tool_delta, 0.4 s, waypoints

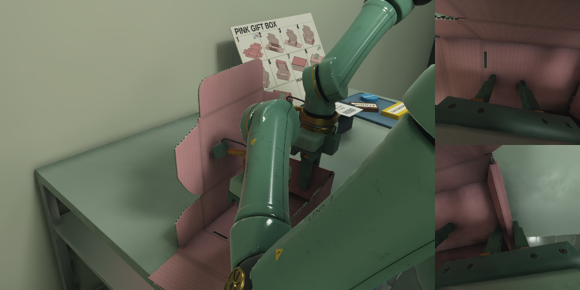R 191 427 688, -4 100 3, 60 0 80, 24. L 70 455 567, -6 100 6, 71 0 70, 49. Base. Camera 1290, 0 45 89, 100 -1 0

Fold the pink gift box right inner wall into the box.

R501502505500500500490 L497499508500499501501 B500500500
